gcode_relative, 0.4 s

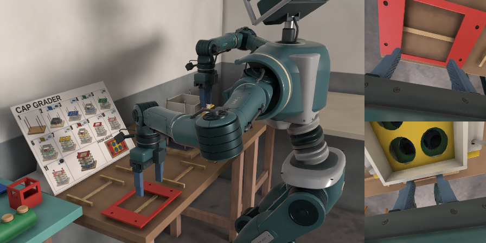R 346 -86 191, -2 0 -100, 0 -100 0, 39. L 280 401 83, 0 0 -100, 0 -100 0, 84. Base. Camera -259 1159 584, 47 -82 -32, -87 -49 0

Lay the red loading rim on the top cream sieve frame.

T1 G91 G1 X0.0 Y0.0 Z0.0 A0.0 B0.0 C0.0 S54.0
